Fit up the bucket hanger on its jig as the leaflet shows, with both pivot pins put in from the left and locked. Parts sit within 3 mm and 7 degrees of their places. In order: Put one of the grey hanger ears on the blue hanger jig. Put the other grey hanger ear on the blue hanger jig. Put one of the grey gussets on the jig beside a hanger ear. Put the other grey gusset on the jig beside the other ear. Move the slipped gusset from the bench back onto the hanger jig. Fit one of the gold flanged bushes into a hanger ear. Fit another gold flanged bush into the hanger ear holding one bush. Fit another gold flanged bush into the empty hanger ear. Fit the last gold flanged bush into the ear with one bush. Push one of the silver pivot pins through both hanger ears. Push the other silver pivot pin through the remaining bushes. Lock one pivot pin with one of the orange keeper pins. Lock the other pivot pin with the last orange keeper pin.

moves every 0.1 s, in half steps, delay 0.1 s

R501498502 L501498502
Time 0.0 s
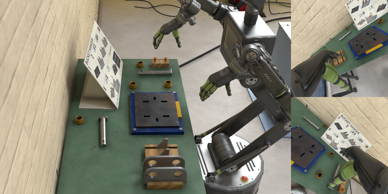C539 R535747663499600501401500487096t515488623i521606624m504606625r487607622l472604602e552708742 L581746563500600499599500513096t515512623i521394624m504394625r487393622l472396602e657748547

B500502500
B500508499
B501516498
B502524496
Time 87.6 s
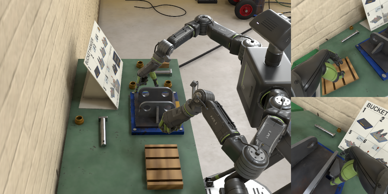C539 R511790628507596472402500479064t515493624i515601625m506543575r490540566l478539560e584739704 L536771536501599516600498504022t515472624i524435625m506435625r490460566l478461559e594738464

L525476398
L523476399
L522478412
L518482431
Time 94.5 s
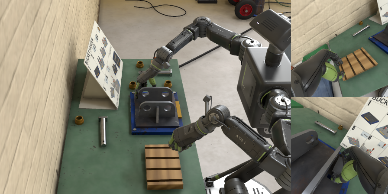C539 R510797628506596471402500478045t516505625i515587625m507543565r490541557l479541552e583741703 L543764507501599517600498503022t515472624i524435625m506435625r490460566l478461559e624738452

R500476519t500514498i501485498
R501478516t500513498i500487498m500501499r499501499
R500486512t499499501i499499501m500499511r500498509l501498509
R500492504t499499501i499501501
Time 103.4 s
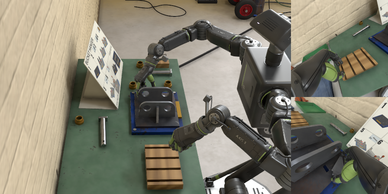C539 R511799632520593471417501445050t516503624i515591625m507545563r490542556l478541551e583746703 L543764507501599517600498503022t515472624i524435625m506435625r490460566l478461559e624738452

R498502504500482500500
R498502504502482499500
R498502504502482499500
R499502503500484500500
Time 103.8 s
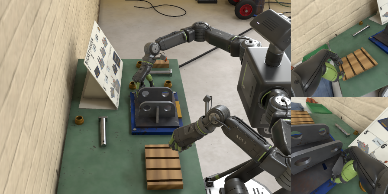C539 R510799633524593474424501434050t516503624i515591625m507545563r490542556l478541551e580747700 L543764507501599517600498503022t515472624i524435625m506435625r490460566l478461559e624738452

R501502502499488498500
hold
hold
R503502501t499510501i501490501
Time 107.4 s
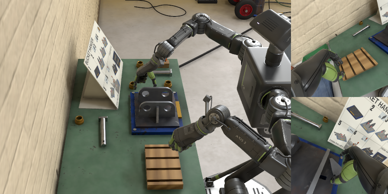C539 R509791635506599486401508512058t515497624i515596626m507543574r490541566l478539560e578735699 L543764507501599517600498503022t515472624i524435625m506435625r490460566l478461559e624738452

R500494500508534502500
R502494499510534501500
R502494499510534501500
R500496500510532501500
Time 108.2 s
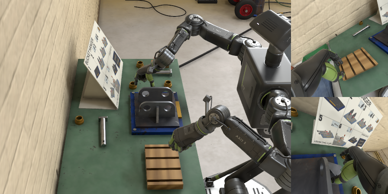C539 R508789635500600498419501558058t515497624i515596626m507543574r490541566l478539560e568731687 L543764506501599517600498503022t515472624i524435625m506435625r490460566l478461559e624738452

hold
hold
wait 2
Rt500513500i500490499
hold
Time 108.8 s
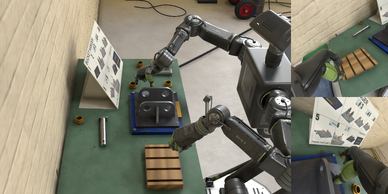C539 R508789635500600500422500562058t515497624i515596626m507543574r490541566l478539560e567731685 L543764507501599517600498503022t515472624i524435625m506435625r490460566l478461559e624738452

Rt500512500i500491499
Ri500494500
Rt500504500i500494500m500500499r500500499
Rt500503500i500495500m499500500r500499500
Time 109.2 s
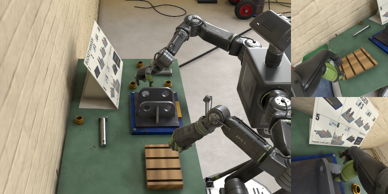C539 R508789635500600500422500562038t515511624i515584625m507543574r490541566l478539560e567731685 L543764506501599517600498503022t515472624i524435625m506435625r490460566l478461559e624738452

Rt500503500i500495500
Rt500503500m500500501r500500501
Rt499500500i500499500
Rt500505500i500495500m500500499r500500499l501501499
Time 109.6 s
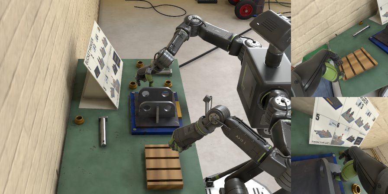C539 R508789635500600500422500562031t515514624i515578625m506543574r490540566l478539560e567731685 L543764506501599517600498503022t515472624i524435625m506435625r490460566l478461559e624738452

Rt500502500i500499500m500501500r500500499l501500500
Rt500504500i500496500
Rt500499500i500502500m500500501r500500501
Rt500499500
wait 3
R501502502500502500500
R502506499
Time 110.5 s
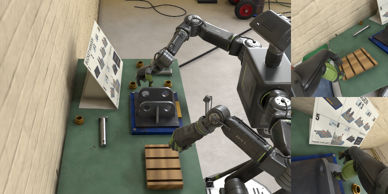C539 R508789635500600500422500562029t515516624i515577625m506544575r490540566l479539560e567731685 L543764507501599517600498503022t515472624i524435625m506435625r490460566l478461559e624738452

R502508499
R502508499499500498500
R499508498
R499506498498502501500
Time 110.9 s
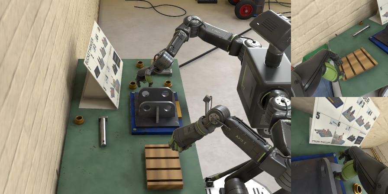C539 R508791635501600500422501563029t515516624i515577625m506544575r490540566l479539560e566732684 L543764506501599517600498503022t515472624i524435625m506435625r490460566l478461559e624738452

R502504499498502501500
R503502501
hold
hold
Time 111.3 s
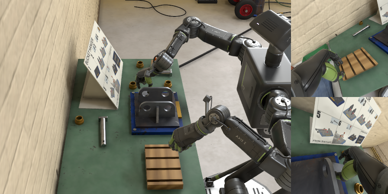C539 R508793634501600499423501563029t515516624i515577625m506544575r490540566l479539560e566733684 L543764507501599517600498503022t515472624i524435625m506435625r490460566l478461559e624738452

R501504502
R501512502
R501516502
R502518503
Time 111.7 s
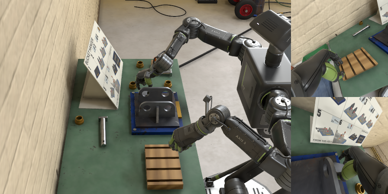C539 R508795634501600499423501563029t515516624i515577625m506544575r490540566l479539560e565733684 L543764506501599517600498503022t515472624i524435625m506435625r490460566l478461559e624738452

R502516503e497500495
R503512501e497498495
R503504501e497500495
Re499502498
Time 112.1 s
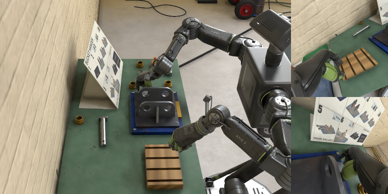C539 R508798634501600499423501563029t515516624i515577625m506544575r490540566l479539560e565734683 L543764506501599517600498503022t515472624i524435625m506435625r490460566l478461559e624738452

R501500502
hold
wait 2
R501500502
hold
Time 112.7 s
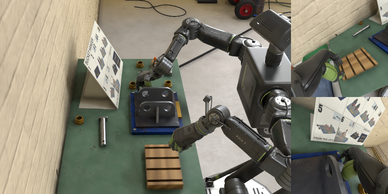C539 R508798634501600499423501563029t515516624i515577625m506544575r490540566l479539560e565734683 L543764506501599517600498503022t515472624i524435625m506435625r490460566l478461559e624738452

R504502502
hold
R501502502
R501502502
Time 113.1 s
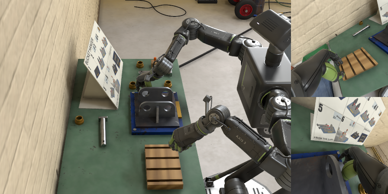C539 R508799634501600499423501563029t515516624i515577625m506544575r490540566l479539560e565735683 L543764506501599517600498503022t515472624i524435625m506435625r490460566l478461559e624738452

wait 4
Rt500505500i500495500
hold
Rt500505500i500495500
R502500503t500505500i500501500
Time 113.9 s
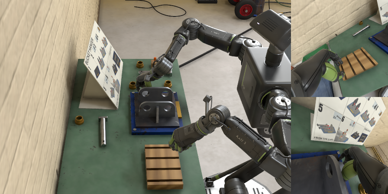C539 R508799634501600499423502563026t515518624i515575625m506543574r490540566l479539560e565735683 L543764506501599517600498503022t515472624i524435625m506435625r490460566l478461559e624738452

Rt500505500
Rt500505500i500501500
Rt500505500
Rt500506500
hold
Rt500503500
Rt501506498i501494499m500500499r500500499
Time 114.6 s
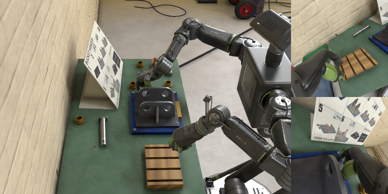C539 R508799634501600499423502563021t515523625i515576625m506543574r490540566l479539560e565735683 L543764506501599517600498503022t515472624i524435625m506435625r490460566l478461559e624738452

Rt501512497i501488498m500500497r500500497l500500498
Rt502516496i502484497l501500497
Rm500500497r500500497
Rt501512497i502485497m500500497r500500497l501501497
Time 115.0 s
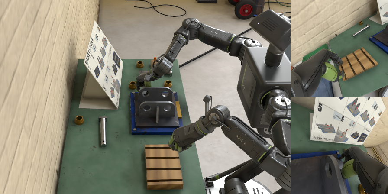C539 R508799634501600499423501564013t516530623i515572625m506543572r490540564l479539558e565735683 L543764507501599517600498503022t515472624i524435625m506435625r490460566l478461559e624738452

Rm500500497r500500497
R502500499t500511497m500500497r500500497l500500498
Rm500500497r500500497l500500498
hold
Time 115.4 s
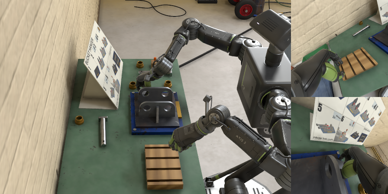C539 R508799634501600499423501564012t516531623i515572625m506544568r490540561l479539555e565735683 L543764507501599517600498503022t515472624i524435625m506435625r490460566l478461559e624738452

Rm500500497r500501497l500501498
hold
R503498501498500501500
R506492501496500505500m500501498r500501499l500501499
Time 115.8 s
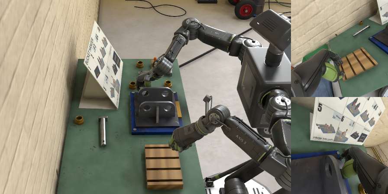C539 R508799634501600499423501564012t516531623i515572625m506544565r490541557l479540552e565735683 L543764507501599517600498503022t515472624i524435625m506435625r490460566l478461559e624738452

R507486503492500510500
R508478505489498516500
R510476508488500518500t501510497i501487497m500501499r499501499l500501499
R510478508488500518500t500506499i500492499
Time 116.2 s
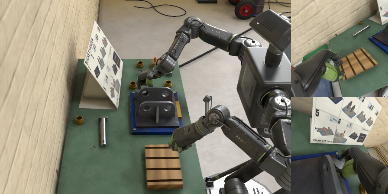C539 R509796635492599493422499563012t515530624i516571625m506545563r490541557l478541551e568735687 L543764506501599517600498503022t515472624i524435625m506435625r490460566l478461559e624738452

R511478510489500516500t501505499i500493499r499502499
R514480510488500515500t501506499
R515484512488500515500t501506499i501494499r500501500
R515488512488500515500t499498502i499500501m500498512r500497510l501497509
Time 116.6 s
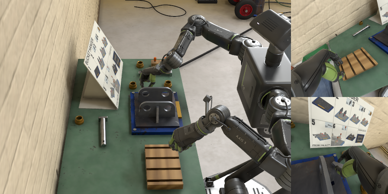C539 R511792636480597484423495564003t516536623i516564624m506545562r490543556l478542551e573735694 L543764506501599517600498503022t515472624i524435625m506435625r490460566l478461559e624738452

R510492508492500510500t499498502i499500501
R505496504t499499502i499500502
Rt500503500i500497500r500500503
Rt500505500i501495500
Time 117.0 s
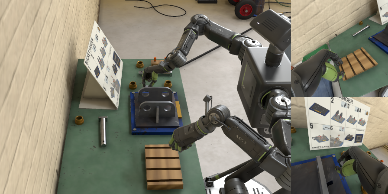C539 R512791637475595480423493564002t515536625i515563626m506543574r490540565l479539559e577736698 L543764507501599517600498503022t515472624i524435625m506435625r490460566l478461559e624738452

Rt500505500i501494500
Rt500504500
Rt500504500i501494500
R502498506t500490500i499507500
